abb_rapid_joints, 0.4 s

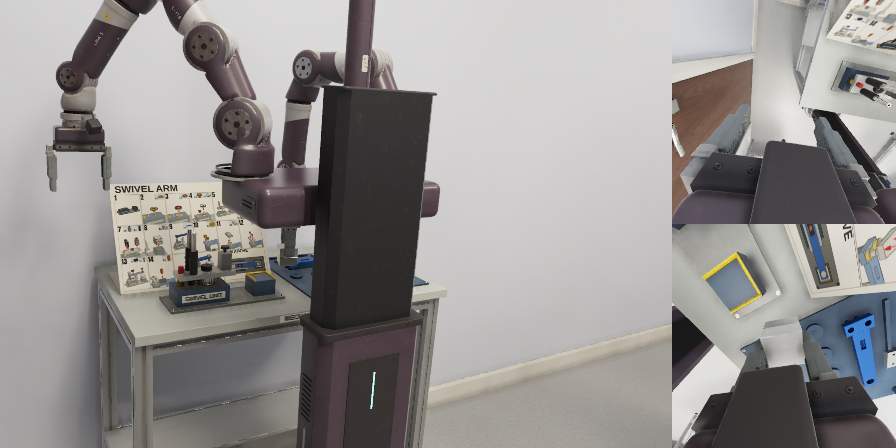R joints -25 29 52 93 -7 5 -41, 331 -64 105, 0 -1 -100, 96 -30 1, 50. L joints 54 26 0 120 -1 34 -53, 268 475 312, 0 1 -100, 0 -100 -1, 94. Torso joints 852. Base. Camera -1060 650 551, 83 -52 -23, -51 -86 7
T_ROB_R: MoveAbsJ [-25.1,29.5,52.5,93.4,-6.7,4.7,-41.1], vmax, fine, tool0;
T_ROB_R: g_MoveTo 49.6;
T_ROB_L: MoveAbsJ [53.8,25.9,-0.3,120.0,-0.6,34.1,-53.3], vmax, fine, tool0;
T_ROB_L: g_MoveTo 94.0;
Set_torso [852.1];
Set_base [0.0,0.0,0.0];

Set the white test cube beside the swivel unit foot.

T_ROB_R: MoveAbsJ [-40.5,32.4,49.0,91.0,2.1,7.4,-49.5], vmax, fine, tool0;
T_ROB_R: g_MoveTo 43.7;
T_ROB_L: MoveAbsJ [53.7,25.8,-0.3,120.0,-0.6,34.1,-53.3], vmax, fine, tool0;
Set_base [0.1,0.1,0.0];
